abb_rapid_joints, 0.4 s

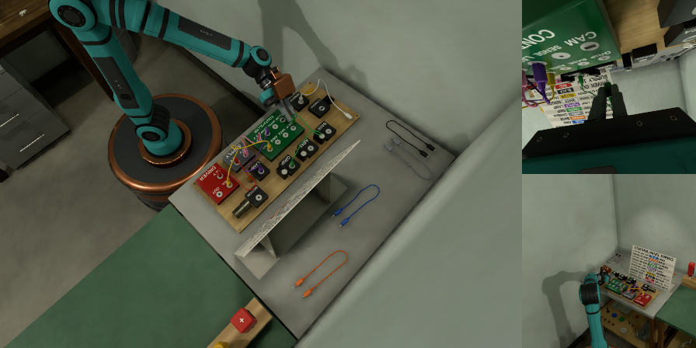R joints -57 -4 127 -85 49 112, 529 416 83, 91 3 -42, -4 100 -2, 11. Camera 1059 23 1019, -39 18 -90, 55 84 -7
MoveAbsJ [-57.1,-3.9,127.4,-84.8,48.6,112.3], vmax, fine, tool0;
g_MoveTo 10.8;

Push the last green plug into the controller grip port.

MoveAbsJ [-56.2,-4.6,130.1,-93.0,44.4,118.2], vmax, fine, tool0;
g_MoveTo 0.0;
